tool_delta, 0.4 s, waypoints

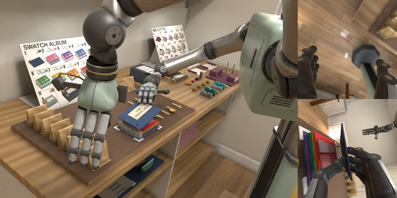R 57 507 1020, -13 4 -99, -14 -99 -2, 0, tips 0 -9 144, 23 7 146, 0 7 146, -23 7 146. L -64 341 488, 0 100 0, 16 0 99, 126, tips 0 76 145, 23 -74 147, 0 -74 147, -23 -74 147. Base. Camera 610, 6 43 90, 99 -14 0

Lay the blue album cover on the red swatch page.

R499489501502502501500t500512494i500492496m500493497r500493497 L500500500500500500500 B500500500
